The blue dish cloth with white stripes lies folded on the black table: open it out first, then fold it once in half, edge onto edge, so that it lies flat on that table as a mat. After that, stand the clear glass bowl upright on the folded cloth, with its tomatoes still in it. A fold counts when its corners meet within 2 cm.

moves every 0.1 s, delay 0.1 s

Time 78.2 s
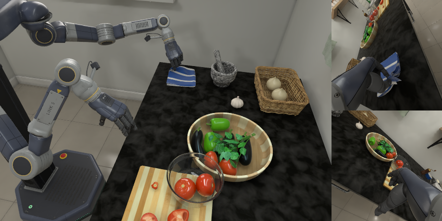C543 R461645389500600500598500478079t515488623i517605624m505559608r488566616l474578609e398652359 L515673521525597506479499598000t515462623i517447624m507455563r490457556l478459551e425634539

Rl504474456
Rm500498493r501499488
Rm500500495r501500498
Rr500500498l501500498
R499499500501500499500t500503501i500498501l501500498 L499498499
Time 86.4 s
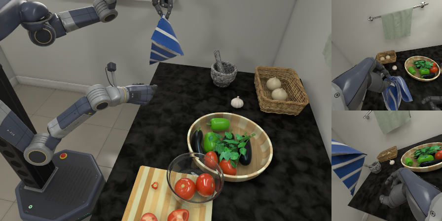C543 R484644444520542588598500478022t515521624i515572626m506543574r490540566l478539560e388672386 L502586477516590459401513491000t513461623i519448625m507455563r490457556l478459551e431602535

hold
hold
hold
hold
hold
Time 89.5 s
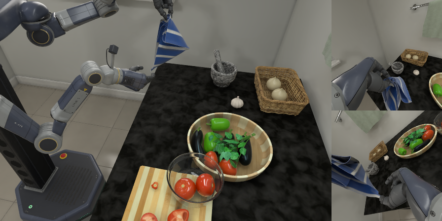C543 R482635455535529589585531457024t515520624i515574626m506543574r490540566l478539560e393669396 L504586476539590479430514430000t510461623i517447625m507455563r490457556l478459551e436592523

hold
hold
hold
hold
hold
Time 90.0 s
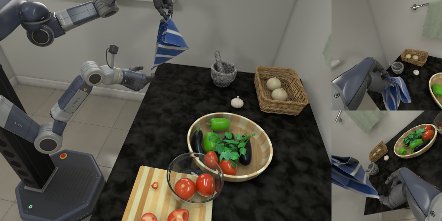C543 R482635455535529589585531457024t515520624i515574626m506543574r490540566l478539560e393669396 L504586476539590479430514430000t510461623i517447625m507455563r490457556l478459551e436592523

hold
hold
R502503509
R505508520
R507509525
R508508525t500501500i499499500
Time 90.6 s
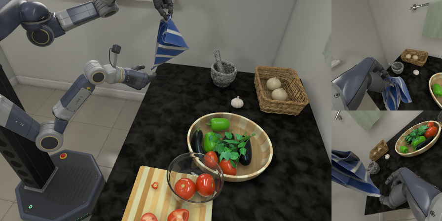C543 R484637461535529589585531457024t515520624i515574626m506543574r490540566l478539560e393668398 L504586476539590479430514430000t510461623i517447625m507455563r490457556l478459551e436592523

R507507522
R506506518t500502500i500498500
R505505516t500501500 L498499498
R504504514e505495503
hold
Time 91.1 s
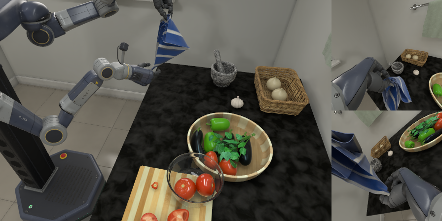C543 R489641472535529589585531457022t515521624i515572626m506543574r490540566l478539560e395666403 L504586476539590479430514430000t510461623i517447625m507455563r490457556l478459551e436592522

R500500500
R499499499
hold
hold
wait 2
Rt500508500i500490500
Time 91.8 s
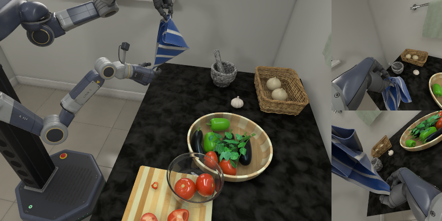C543 R489641474535529589585531457022t515521624i515572626m506543574r490540566l478539560e396665403 L504586476539590479430514430000t510461623i517447625m507455563r490457556l478459551e436592522

R498499499t500502499i500496499
Rt501508499i501491498m500500498r500500499l501500499
Rt500504500i500494500m500501500r501500500l501500500
Rt500503501i500498501m500500501r500500501
Rt500502501i500498501m500500501r500500501
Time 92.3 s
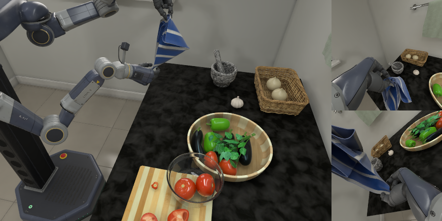C543 R489641474535529589585531457009t515529624i516562625m506544574r490540566l479539559e396665403 L504586476539590479430514430000t510461623i517447625m507455563r490457556l478459551e436592522

Rt500504500
Rt500506498i501492498m500500499r500500499l500500499
Rt500504500i500495500l500500499
Rt500504500i500495500l500499500
Ri500497501l500500501
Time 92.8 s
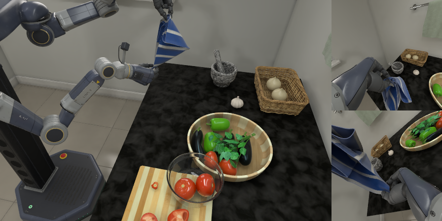C543 R489641474535529589585531457001t515534624i516557625m506544574r490540566l479539559e396665403 L504586476539590479430514430000t510461623i517447625m507455563r490457556l478459551e436592522

Rt500504500i501495500m500500501
Rt500504500i501494499
Rt500504500i501493498
Rt500505500
Rt500506500
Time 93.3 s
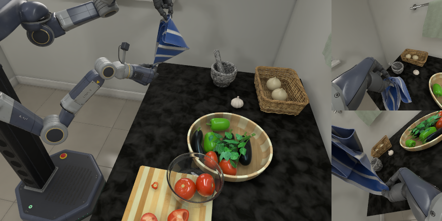C543 R489641474535529589585531457000t515538625i517552626m506544575r490540566l479539560e396665403 L504586476539590479430514430000t510461623i517447625m507455563r490457556l478459551e436592522

Rt500505499i500498499
Rt501510496i502491497m500500499l500500499
Rt502516494i503484494m500500497r500500497l501500497
Rt502520492i504480492
Rm500500497r500500497l501501497
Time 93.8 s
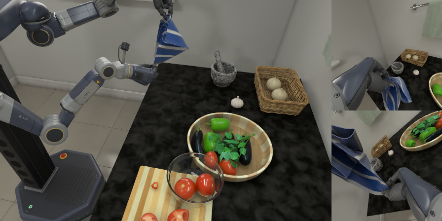C543 R489641474535529589585531457000t515539625i518551626m506544573r490540564l479539558e396665403 L504586476539590479430514430000t510461623i517447625m507455563r490457556l478459551e436592522

Rm500500497r500500497l501500497
Rm500500497l500500498
Rm500500497r500500497l500500498
Rm500500497r500500497l500500498
Rm500500497l500501498
R498497495499500500500m500500497r500501498l500501498 L499501501500501500500
R495491485496499499500m500500497l500501498 L499503504499504500500
